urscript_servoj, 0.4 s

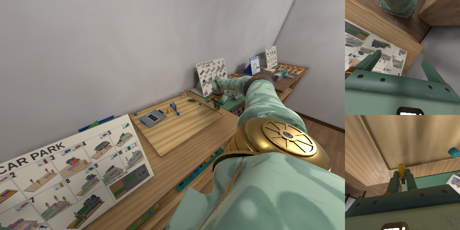R joints 104 88 -124 50 -109 70 -128, 286 -823 63, -8 -33 -94, 97 -24 0, 19. L joints 124 40 -97 124 144 -105 115, 387 138 263, -1 0 -100, -1 100 0, 110. Torso joints 276. Base. Head -54 39. Camera 143 -70 543, 46 -63 -62, -81 -59 0
servoj([1.8127, 1.5349, -2.1615, 0.8750, -1.9053, 1.2143, -2.2315]) # right
rq_move(212) # right
servoj([2.1689, 0.7002, -1.6985, 2.1565, 2.5047, -1.8324, 2.0124]) # left
rq_move(0) # left
set_torso([0.276])
set_base([0.000, 0.000, 0.0000])
set_head([-0.9413, 0.6721])

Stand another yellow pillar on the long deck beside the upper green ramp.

servoj([1.9538, 1.5534, -1.9947, 1.1377, -2.2924, 1.5659, -2.2019]) # right
rq_move(255) # right
servoj([2.1693, 0.7003, -1.6983, 2.1575, 2.5046, -1.8321, 2.0131]) # left
